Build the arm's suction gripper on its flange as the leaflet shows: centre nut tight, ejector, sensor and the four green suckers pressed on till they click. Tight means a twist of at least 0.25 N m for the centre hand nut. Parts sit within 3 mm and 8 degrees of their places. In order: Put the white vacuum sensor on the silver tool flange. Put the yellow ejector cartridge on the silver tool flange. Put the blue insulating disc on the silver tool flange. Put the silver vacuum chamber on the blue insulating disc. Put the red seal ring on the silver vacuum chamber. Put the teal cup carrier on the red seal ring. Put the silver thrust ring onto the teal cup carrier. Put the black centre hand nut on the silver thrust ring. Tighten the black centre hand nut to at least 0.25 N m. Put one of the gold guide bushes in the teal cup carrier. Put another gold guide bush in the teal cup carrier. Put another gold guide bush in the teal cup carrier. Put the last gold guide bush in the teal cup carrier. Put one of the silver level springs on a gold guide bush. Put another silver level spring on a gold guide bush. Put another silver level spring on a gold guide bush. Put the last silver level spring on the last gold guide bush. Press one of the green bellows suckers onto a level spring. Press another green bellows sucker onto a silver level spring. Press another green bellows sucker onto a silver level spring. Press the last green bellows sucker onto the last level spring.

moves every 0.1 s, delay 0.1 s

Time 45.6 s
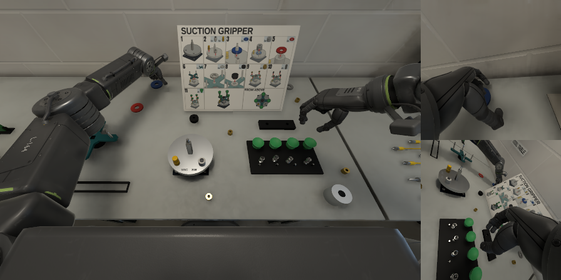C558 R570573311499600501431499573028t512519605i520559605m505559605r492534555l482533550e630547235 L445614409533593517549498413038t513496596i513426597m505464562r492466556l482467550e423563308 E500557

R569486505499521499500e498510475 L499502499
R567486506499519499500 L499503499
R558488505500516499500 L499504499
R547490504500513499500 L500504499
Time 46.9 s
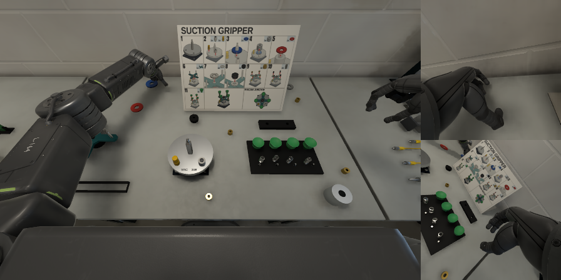C558 R602566314500600501458500591028t512519605i520559605m505559605r492534555l482533550e629550227 L445615409533593517549498413038t513496596i513426597m505464562r492466556l482467550e424564308 E500557

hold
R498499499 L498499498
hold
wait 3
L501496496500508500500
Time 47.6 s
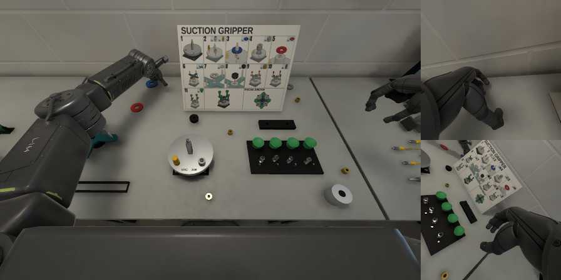C558 R601566314500600501458500591028t512519605i520559605m505559605r492534555l482533550e629550227 L445615409533593517549498413038t513496596i513426597m505464562r492466556l482467550e423564308 E500557

L502494493500515500500
L504493490501520500500
L504495489501521499500
L503499491500515499500
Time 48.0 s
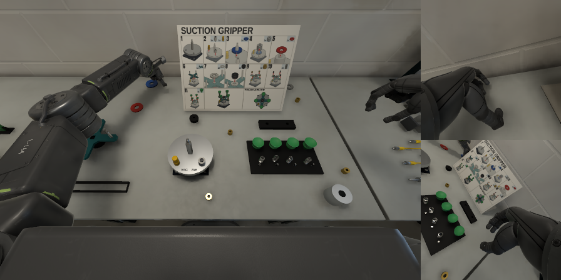C558 R601566314500600501458500591028t512519605i520559605m505559605r492534555l482533550e629550227 L446614407535593511532499405038t513496596i513426597m505464562r492466556l482467550e420565307 E500557

L501502495
L500504497
L500504498500501500500
R499499499
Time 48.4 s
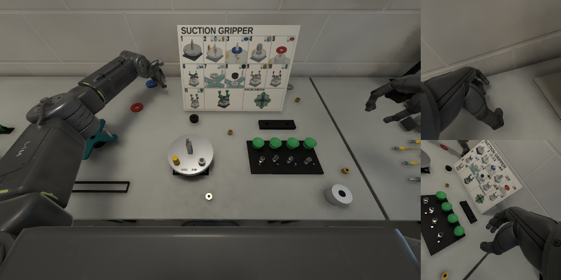C558 R601566314500600501458500591028t512519605i520559605m505559605r492534555l482533550e629550227 L447615406536593508526498403038t513496596i513426597m505464562r492466556l482467550e419565306 E500557

hold
hold
hold
B502504501
B507515503
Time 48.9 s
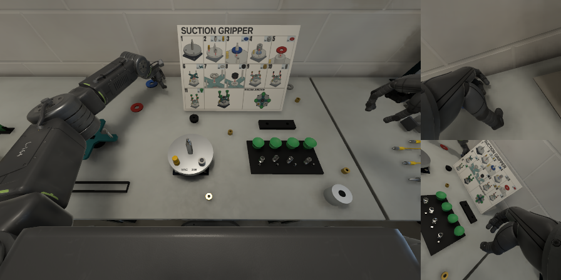C558 R601566314500600501458500591028t512519605i520559605m505559605r492534555l482533550e629550227 L447615406536593508526498403038t513496596i513426597m505464562r492466556l482467550e419566307 E500557

B514528504
B517534506
B516532506
B510521504
